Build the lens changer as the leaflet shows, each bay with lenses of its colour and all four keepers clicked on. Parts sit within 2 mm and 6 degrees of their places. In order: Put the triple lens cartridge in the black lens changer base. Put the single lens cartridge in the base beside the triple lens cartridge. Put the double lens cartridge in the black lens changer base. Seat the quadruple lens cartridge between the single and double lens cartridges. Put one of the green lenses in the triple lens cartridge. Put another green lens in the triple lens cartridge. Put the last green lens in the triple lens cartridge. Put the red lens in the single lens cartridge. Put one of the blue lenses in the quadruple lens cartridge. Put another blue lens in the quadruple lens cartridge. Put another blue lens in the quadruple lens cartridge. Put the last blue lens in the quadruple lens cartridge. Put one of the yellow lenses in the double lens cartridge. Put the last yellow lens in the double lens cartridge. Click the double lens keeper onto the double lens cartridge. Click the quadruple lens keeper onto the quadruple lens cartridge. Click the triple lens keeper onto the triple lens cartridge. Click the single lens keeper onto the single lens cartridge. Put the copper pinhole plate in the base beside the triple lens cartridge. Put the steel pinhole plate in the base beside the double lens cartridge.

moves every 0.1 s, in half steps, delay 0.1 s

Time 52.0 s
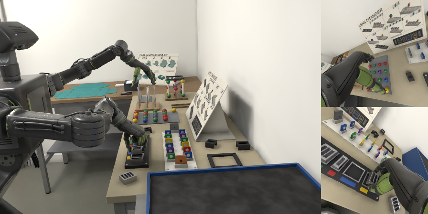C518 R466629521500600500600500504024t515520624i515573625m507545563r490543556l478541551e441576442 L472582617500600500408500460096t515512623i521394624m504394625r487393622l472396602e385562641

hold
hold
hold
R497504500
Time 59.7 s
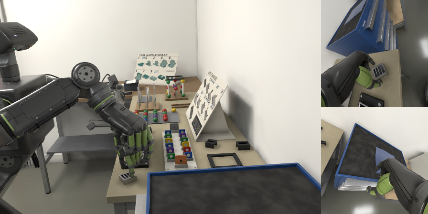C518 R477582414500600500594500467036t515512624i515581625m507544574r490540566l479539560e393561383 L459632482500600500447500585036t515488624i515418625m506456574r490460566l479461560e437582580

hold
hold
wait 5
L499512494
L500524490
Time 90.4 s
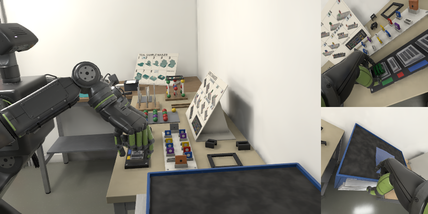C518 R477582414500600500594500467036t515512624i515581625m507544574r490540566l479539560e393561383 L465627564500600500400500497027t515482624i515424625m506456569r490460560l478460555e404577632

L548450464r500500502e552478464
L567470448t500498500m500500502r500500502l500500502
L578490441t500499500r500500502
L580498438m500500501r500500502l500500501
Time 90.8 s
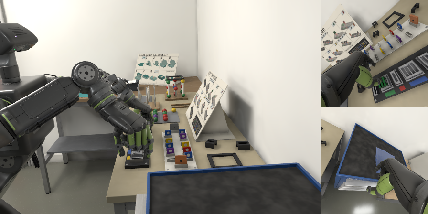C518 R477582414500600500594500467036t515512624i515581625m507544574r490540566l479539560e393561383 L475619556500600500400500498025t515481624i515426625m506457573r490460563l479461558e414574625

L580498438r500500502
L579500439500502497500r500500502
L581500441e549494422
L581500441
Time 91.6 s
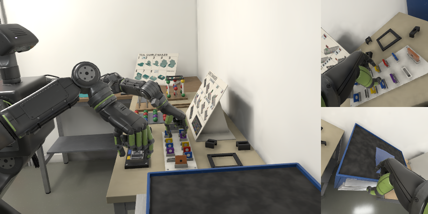C518 R477582414500600500594500467036t515512624i515581625m507544574r490540566l479539560e393562383 L513621527499600500400499499025t515481624i515426625m506457574r490460566l479461559e438575584

L526544482500502497500
L511546496
L502538501
L498526503
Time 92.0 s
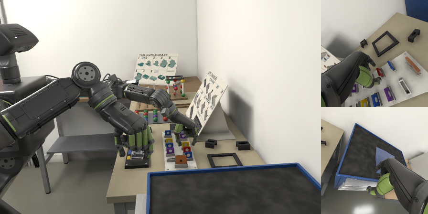C518 R477582414500600500594500467036t515512624i515581625m507544574r490540566l479539560e393562383 L518630523499600500400499499025t515481624i515426625m506457574r490460566l479461559e438580578

L496518502
L499506502
hold
hold
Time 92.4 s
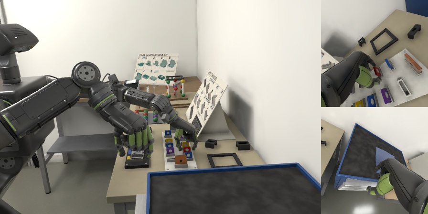C518 R477582414500600500594500467036t515512624i515581625m507544574r490540566l479539560e393562383 L518633523500600500400500499025t515481624i515426625m506457574r490460566l479461559e438581578

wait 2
L497500500t500495500i500504500
hold
Li500504500
Lt500496500i500504500
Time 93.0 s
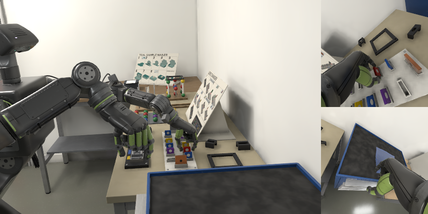C518 R477582414500600500594500467036t515512624i515581625m507544574r490540566l479539560e393562383 L518634523500600500400500499019t515477624i515429625m506457574r490460566l479461559e438581578

Li500504500
Lt500496500i500504500
Lt500501500i500504500
L498494503t500497499i500503499
L498476503t501490498i501509498m500500498r500500498l500500498e503480500
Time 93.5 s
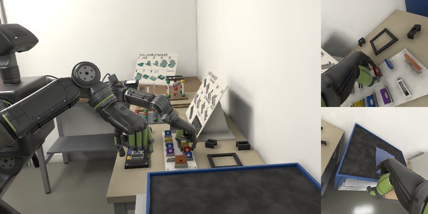C518 R477582414500600500594500467036t515512624i515581625m507544574r490540566l479539560e393562383 L518633523500600500400500499016t515475625i515432625m506457574r490460566l479461559e438581578

L496452502t502482496i502514496m500500497r500500497e504468501
L489424504t501483496i502515496m500500497l501500497
L477414510t501483495i502516495m500500497r500500497
L451434525m500500497r500500497l501499498
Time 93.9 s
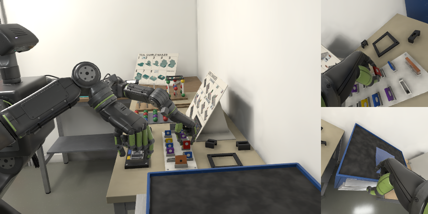C518 R477582414500600500594500467036t515512624i515581625m507544574r490540566l479539560e393562383 L517621523500600500400500499013t515473624i515433625m506457571r491460563l479461557e438573582

L420468539m500500497l500500498
L406490547i503517495m500500497r500500497l500500498
L405498548
L404500547m500500497r499499497l500499498e464500573
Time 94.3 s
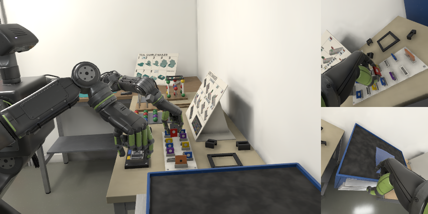C518 R477582414500600500594500467036t515512624i515581625m507544574r490540566l479539560e393562383 L500615532501600500400501499013t515473624i515433625m507457567r491460560l479460554e432573600

L403500544e460492572
L407500542e460498562
L414500543m500499498r500499499l500499498e459502557
L425500539
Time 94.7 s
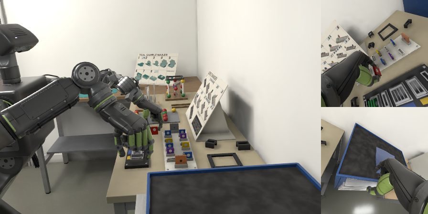C518 R477582414500600500594500467036t515512624i515581625m507544574r490540566l479539560e393561383 L480615541501600500400501499013t515473624i516433625m507457565r490459557l478459553e423572615

L436504531
L449508524m500499499r500499499
L464512518
L479514511
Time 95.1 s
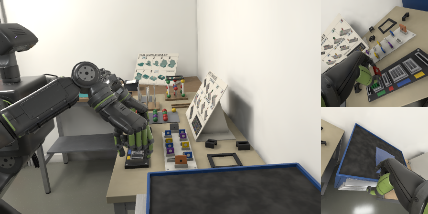C518 R477582414500600500594500467036t515512624i515581625m507544574r490540566l479539560e393561383 L468616547501600500400501499013t515473624i516433625m507455563r490458557l478458551e417573621

L491512506
L496508502
hold
L497498500
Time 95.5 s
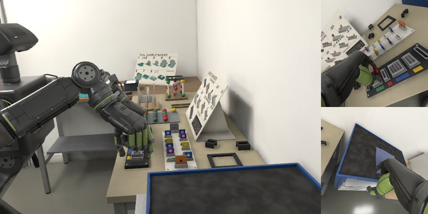C518 R477582414500600500594500467036t515512624i515581625m507544574r490540566l479539560e393561383 L466619549500600500400500499014t515473624i516433625m507455563r490458556l478458551e416574623

hold
hold
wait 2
L496506502
L494514501
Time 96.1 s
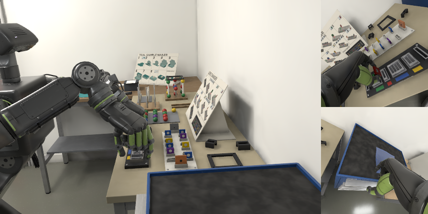C518 R477582414500600500594500467036t515512624i515581625m507544574r490540566l479539560e393561383 L466619549500600500400500499014t515473624i516433625m507455563r490458556l478458551e416574623

L497518500
L499520502
L498520503
L498518503
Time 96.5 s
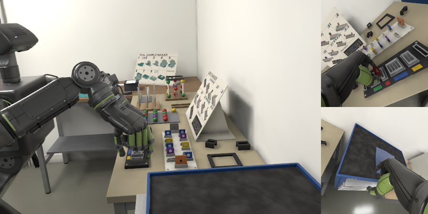C518 R477582414500600500594500467036t515512624i515581625m507544574r490540566l479539560e393561383 L465624549500600500400500499014t515473624i516433625m507455563r490458556l478458551e415577623

L497518500
L497522500
L499522502
L499518502
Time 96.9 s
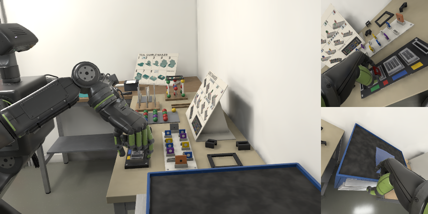C518 R477582414500600500594500467036t515512624i515581625m507544574r490540566l479539560e393561383 L465629549500600500400500499014t515473624i516433625m507455563r490458556l478458551e415580623

L498510503
hold
hold
hold
L499502502t501492498i501508498
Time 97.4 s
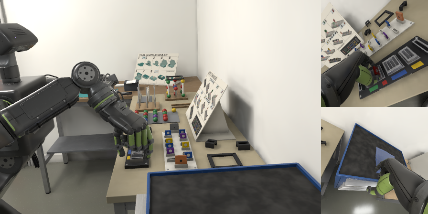C518 R477582414500600500594500467036t515512624i515581625m507544574r490540566l479539560e393561383 L465630549501600500400501499014t515473624i516433625m507455563r490458556l478458551e415580623

L499504502t500499500i500500501
Lt500502500i500498500
Lt500504500i500496500
Lt500506500i500493500m500501503r500501502l500501501
L498498503t500506500i499492500m500501506r500503503l501503503e501494498
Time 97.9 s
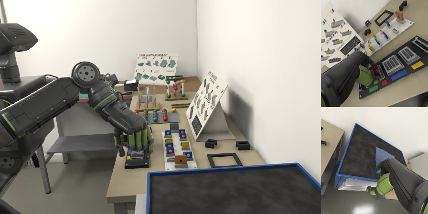C518 R477582414500600500594500467036t515512624i515581625m507544574r490540566l479539560e393561383 L465630548500600500400500499017t515476624i516432625m507455563r490458556l478458551e415581622

L497478500t500505500i499493500r500501506l501502505e504482498
L502456497i500497500m500500506r500501504
L523448483t501500500i500501500m500500505r500500503l500500502
L548448466t500499500m500501505r500500502l500500503
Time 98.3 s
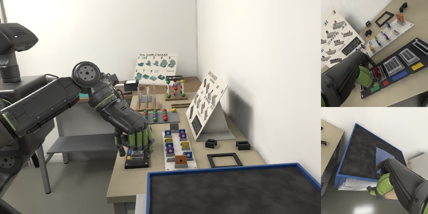C518 R477582414500600500594500467036t515512624i515581625m507544574r490540566l479539560e393561383 L466625548500600500400500499027t515482624i515424625m507456570r490460562l479461556e417576621

L566468453r500500502l500500504
L577490445r500500502l500500503
L582500442r500500502e549496429
L581500443r500500502
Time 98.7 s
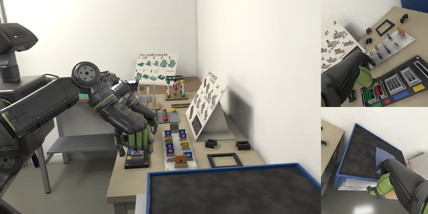C518 R477582414500600500594500467036t515512624i515581625m507544574r490540566l479539560e393561383 L480619538499600500400499499025t515481624i515425625m507457574r490460564l478461559e426575611

L582500445
L581500443
L581500443
L580500445
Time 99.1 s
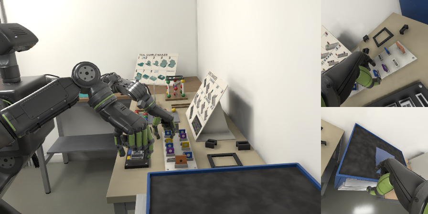C518 R477582414500600500594500467036t515512624i515581625m507544574r490540566l479539560e393561383 L500620523499600500400499499025t515481624i515425625m507457574r490460566l478461559e437575588

L573504450
L567510455
L547528471e506508429
L527544485e502514454
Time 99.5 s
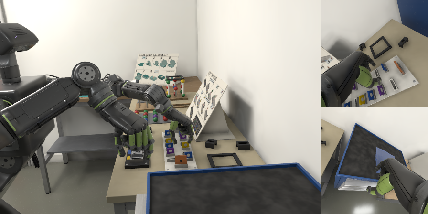C518 R477582414500600500594500467036t515512624i515581625m507544574r490540566l479539560e393561383 L516622512499600500400499500025t515481624i515425625m507457574r490460566l478461559e440575569

L511546496
L500540500
L498526503
L498516503
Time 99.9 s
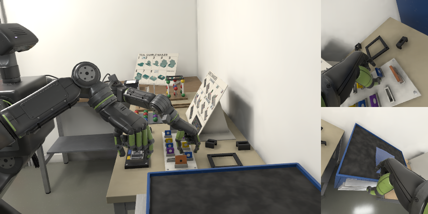C518 R477582414500600500594500467036t515512624i515581625m507544574r490540566l479539560e393561383 L518632510499600500400499499025t515481624i515425625m507457574r490460566l478461559e439580566

L499506502
hold
hold
hold
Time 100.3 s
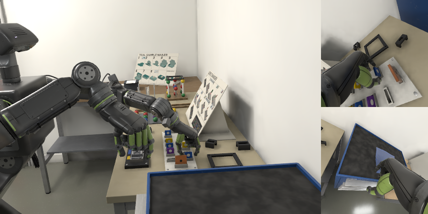C518 R477582414500600500594500467036t515512624i515581625m507544574r490540566l479539560e393561383 L519633510500600500400500499025t515481624i515425625m507457574r490460566l478461559e439580566

hold
Lt500496500i500505500
L496498502
Lt500496500i500505500
Lt500496500i500505500
Li500505500
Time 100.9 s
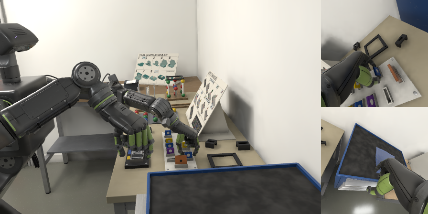C518 R477582414500600500594500467036t515512624i515581625m507544574r490540566l479539560e393561383 L518633510500600500400500499018t515476624i515431625m507457574r490460566l478461559e439580566

Lt500497500i500505500
Lt500501500i500501500
L498494503t501494498i501506498m500500499r500500499l501500499
L498478503t501487497i502513496m500500497r500500497l501500497
L496454502t501482496i502516495
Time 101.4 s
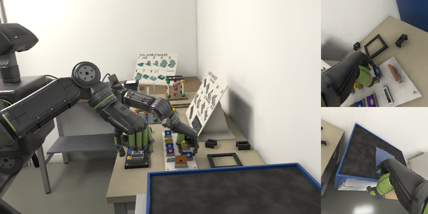C518 R477582414500600500594500467036t515512624i515581625m507544574r490540566l479539560e393561383 L518633511500600500400500499015t515475624i515434625m507457573r490460565l479461559e439579567

L490426503m500500497r500500497l501500497
L480414507m500500497r500500497l501500498
L450436520m500500497r500500497l500500498
L420466532t502484496m500500497r500500497l500500498e491482581
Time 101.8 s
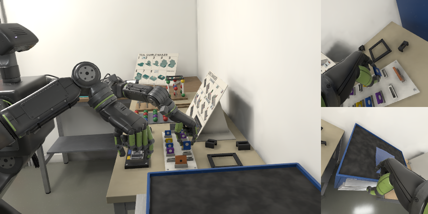C518 R477582414500600500594500467036t515512624i515581625m507544574r490540566l479539560e393561383 L515618511500600500400500499013t515474624i515434625m507457569r490460561l479461555e439573574

L405488538
L402496539m500500497r500499497l500499498
L401500538
L402500536m500500497l500499498
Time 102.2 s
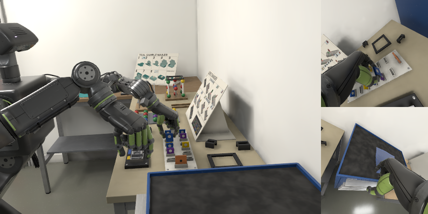C518 R477582414500600500594500467036t515512624i515581625m507544574r490540566l479539560e393561383 L495615520501600500400501499013t515474624i515434625m507457566r491460558l479460553e435572592

L406500534m500499498r499499499l500499499e478498556
L413500532
L425502529
L438504525m500499499r500498499l500499499
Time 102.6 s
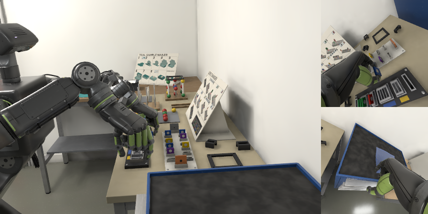C518 R477582414500600500594500467036t515512624i515581625m507544574r490540566l479539560e393561383 L476615527501600500400501499014t515474624i515434625m507456563r490459557l478459552e430573604

L450508520
L463514515
L478514509
L489512504
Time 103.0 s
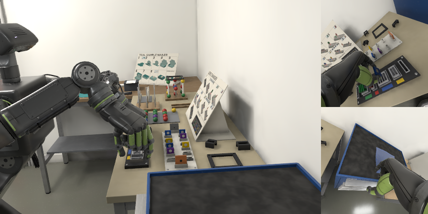C518 R477582414500600500594500467036t515512624i515581625m507544574r490540566l479539560e393561383 L467617530501600500400501499014t515474624i515434625m507455563r490457556l478458551e428574607

L495506504
hold
hold
hold
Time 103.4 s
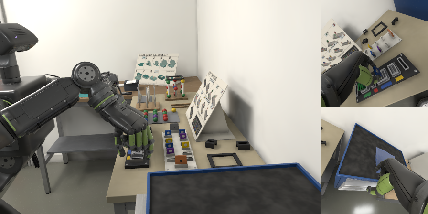C518 R477582414500600500594500467036t515512624i515581625m507544574r490540566l479539560e393561383 L466619531500600500400500499014t515474624i515434625m507455563r490457556l478458551e428575608

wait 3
L497506500
L497514500
L497520500
L499520502
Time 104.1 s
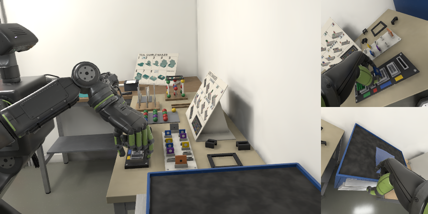C518 R477582414500600500594500467036t515512624i515581625m507544574r490540566l479539560e393561383 L466621531500600500400500499014t515474624i515434625m507455563r490457556l478458551e428577608

L499520502t501484496e499506502
L499518502e499506502
L498518503e500508497
L496522502
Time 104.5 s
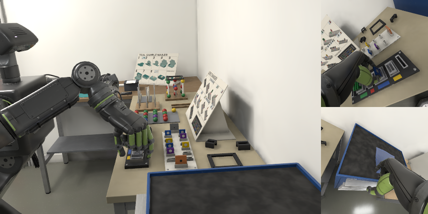C518 R477582414500600500594500467036t515512624i515581625m507544574r490540566l479539560e393561383 L466625531500600500400500499014t515474624i515434625m507455563r490457556l478458551e427578608

L499522502
L499518502
L497510500
L496504502
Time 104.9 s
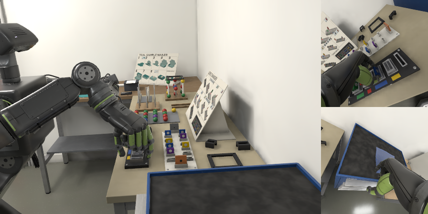C518 R477582414500600500594500467036t515512624i515581625m507544574r490540566l479539560e393561383 L466630531500600500400500499014t515474624i515434625m507455563r490457556l478458551e427580608

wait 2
Lt500492498i501508498
Lt500499500i500500501
L498506503t500502500i500498500
L498504503t500504500i500496500
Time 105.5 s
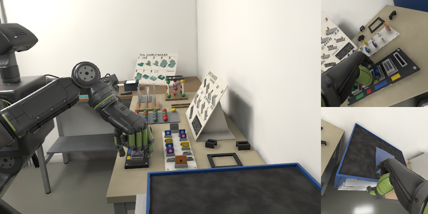C518 R477582414500600500594500467036t515512624i515581625m507544574r490540566l479539560e393561383 L466630531501600500400501499016t515475624i515433625m507455563r490457556l478458551e427581608

Lt500506500i500493500m500501503r500501502l500501501
L499500502t500506500i500492500m500501507r500503503l501503503
L499478502t500505500i500492500m500502507r500502506l500501504
L504452501i500497500m499501507r500501504l500501503
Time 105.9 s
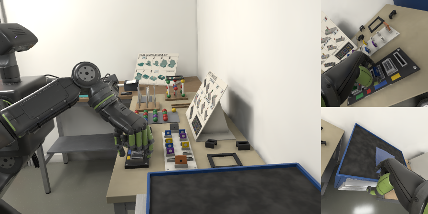C518 R477582414500600500594500467036t515512624i515581625m507544574r490540566l479539560e393561383 L466629531500600500400500499026t515481624i515425625m507457569r490460559l478460553e427580608

L532446507t501500500i500500501m499500505l501500505
L564454511t500499500i500501500r500500502e506470495
L589474515r500500502l501500504e510476487
L601492516i500501500r500500502l500500502
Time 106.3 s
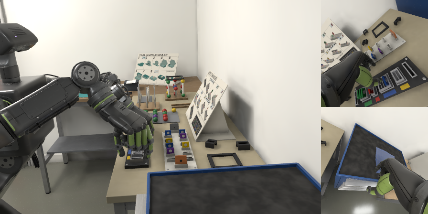C518 R477582414500600500594500467036t515512624i515581625m507544574r490540566l479539560e393561383 L479620532500600500400500499026t515481624i515425625m506457573r490460563l479461558e429574606

L598502517m500500501r500500502
L589508515r500500502
L566526513r500500502
L540544508
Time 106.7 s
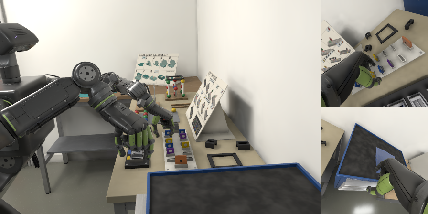C518 R477582414500600500594500467036t515512624i515581625m507544574r490540566l479539560e393561383 L498623535499600500400499499025t515481624i515425626m506457574r490460565l479461559e431576601

L518550503
L503542502
L498530503
L498518503
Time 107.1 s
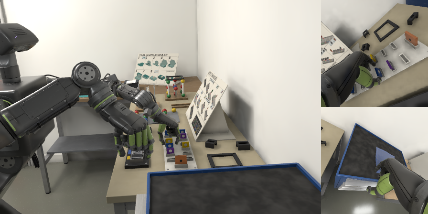C518 R477582414500600500594500467036t515512624i515581625m507544574r490540566l479539560e393561383 L501632535500600500400500499025t515481624i515425626m506457574r490460566l479461559e431581600

hold
L497500500
hold
hold
hold
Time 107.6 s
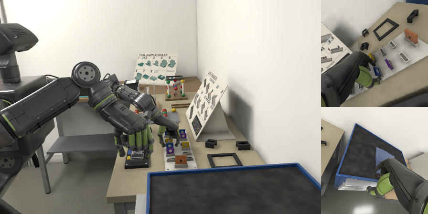C518 R477582414500600500594500467036t515512624i515581625m507544574r490540566l479539560e393561383 L501633535500600500400500499025t515481624i515425626m506457574r490460566l479461559e431582600

L497498500t500496500i500506500e502494497
L496498499
Lt500496500i500506500
Lt500496500i500506500
Li500506500
